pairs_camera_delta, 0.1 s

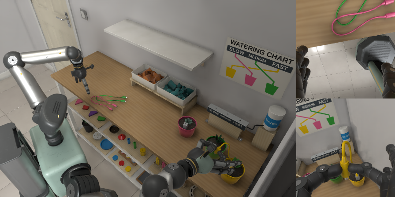R 260 190 846, 78 -21 59, 56 66 -50, 7, tips 0 -14 129, 23 78 145, 0 11 130, -23 78 145. L -418 -84 1496, 3 74 68, 53 56 -63, 126, tips 0 76 145, 23 -74 147, 0 -74 147, -23 -74 147. Base. Camera 1107, -3 -74 -68

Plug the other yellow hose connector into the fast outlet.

R: position x=+1 y=-8 z=-6 rotation rx=+0.1 ry=+0.1 rz=+0.0 grip=-7 thumb thumb_x=+0 thumb_y=+9 thumb_z=-5 index index_x=+0 index_y=+0 index_z=+0 middle middle_x=+0 middle_y=-15 middle_z=-9 ring ring_x=+0 ring_y=+1 ring_z=+0 | L: position x=+0 y=+0 z=+0 rotation rx=-0.1 ry=+0.0 rz=+0.0 | base forward=+0 left=+0 turn_left=+0.0
